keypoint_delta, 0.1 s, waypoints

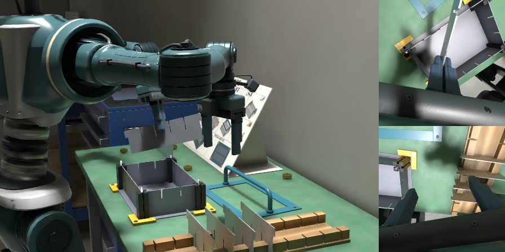R 66 328 1192, 0 100 0, 64 0 -77, 84. L -86 342 1460, 19 95 -24, -44 -13 -89, 2. Base. Camera 529, -1 23 97, 100 3 0

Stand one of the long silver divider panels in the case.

R500500500 L510507472487508521489504509 B500500500
